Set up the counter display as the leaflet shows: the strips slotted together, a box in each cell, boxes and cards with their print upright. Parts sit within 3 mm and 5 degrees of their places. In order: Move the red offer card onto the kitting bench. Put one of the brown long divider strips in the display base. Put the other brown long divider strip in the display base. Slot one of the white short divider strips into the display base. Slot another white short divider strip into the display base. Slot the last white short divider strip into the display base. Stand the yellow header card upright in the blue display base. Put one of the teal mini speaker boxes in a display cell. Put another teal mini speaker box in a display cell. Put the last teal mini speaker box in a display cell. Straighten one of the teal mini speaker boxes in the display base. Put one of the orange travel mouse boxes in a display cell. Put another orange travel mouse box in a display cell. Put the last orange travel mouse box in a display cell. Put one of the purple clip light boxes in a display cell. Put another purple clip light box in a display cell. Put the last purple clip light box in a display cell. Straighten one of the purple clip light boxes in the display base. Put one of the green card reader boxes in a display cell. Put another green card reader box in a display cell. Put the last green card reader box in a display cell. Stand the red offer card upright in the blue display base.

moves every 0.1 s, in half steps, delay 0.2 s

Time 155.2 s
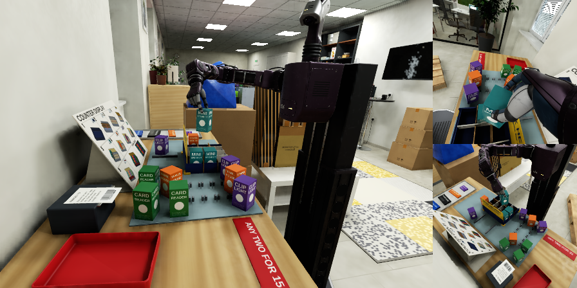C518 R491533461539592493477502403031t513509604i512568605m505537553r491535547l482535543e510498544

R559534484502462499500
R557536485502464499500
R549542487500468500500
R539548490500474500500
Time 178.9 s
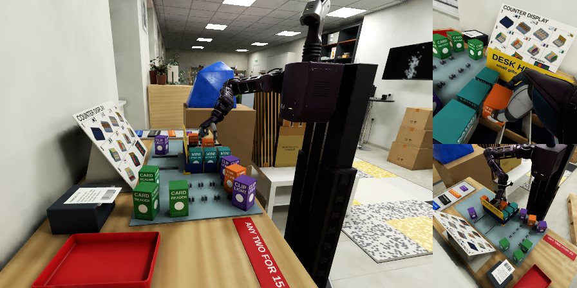C518 R492568470508591459402500481031t512509604i513568606m505538553r491536547l482535543e522513558

R502512499
R502510499
R502510499
R501510497
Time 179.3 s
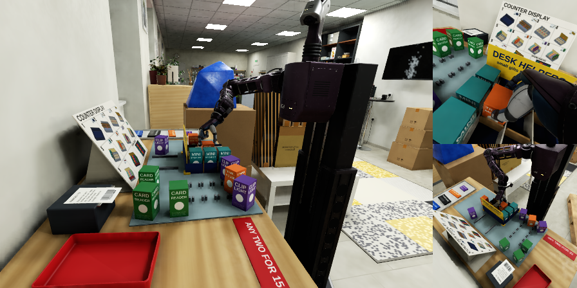C518 R492571470508591459402500481031t512509604i513568606m505538553r491536547l482535543e522515558

R501510497
R501508497
hold
R502500499
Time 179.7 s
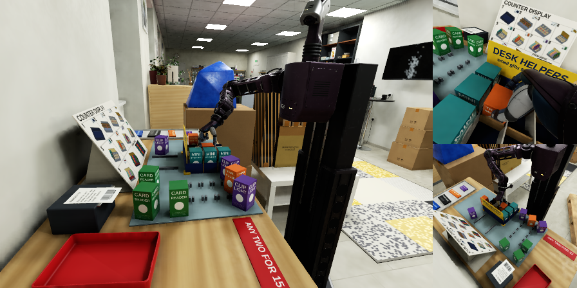C518 R492573470508591459402500481031t513509604i513568605m505538553r491536547l482535543e522516558

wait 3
Rt500510499i501489499
Rt500502500i500497500
Rt500499500i500502500
Rt500497500i500503500
Rt500498500
hold
Ri500501500m500500501r500500501l500500501
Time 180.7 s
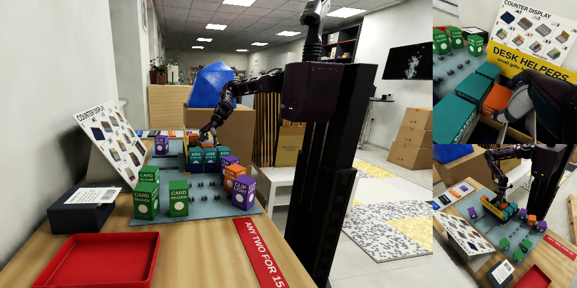C518 R492573470508591459402500481036t513506604i513571606m505538553r491536547l482535543e522516558

Rm500499504r500498503l500500502
R501498497t500501500m500500505r500497504l500499502
Rm500500505r500500504l501498505
R501492497m500500505r500500503l500499503
R502472499m500499504l500500503
R499456503504496503500i500501500r500500502
